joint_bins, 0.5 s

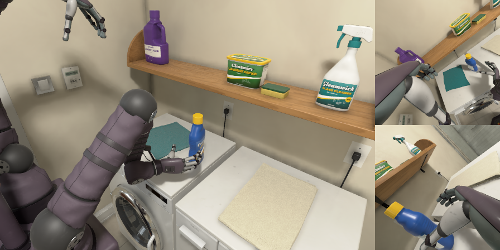R joints -14 44 9 129 41 -94 61, 605 -127 148, 96 26 -5, 26 -96 0, 109, tips 15 -20 139, 21 104 141, 4 105 140, -12 105 136, -28 106 121. L joints -43 -4 12 73 -40 99 37, 385 153 619, 0 0 -100, -100 0 0, 114, tips 15 24 137, 21 -109 141, 4 -109 141, -13 -110 136, -28 -111 118. Torso joints 516. Camera 14 -646 721, 66 57 -49, 66 -75 1

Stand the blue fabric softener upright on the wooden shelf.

130 147 127 69 126 158 102 212 128 127 128 128 121 128 128 121 128 128 121 128 128 124 128 128 128 128 128 128 128 128 255 128 128 128 128 128 128 128 128 128 128 128 128 128 128 128 128
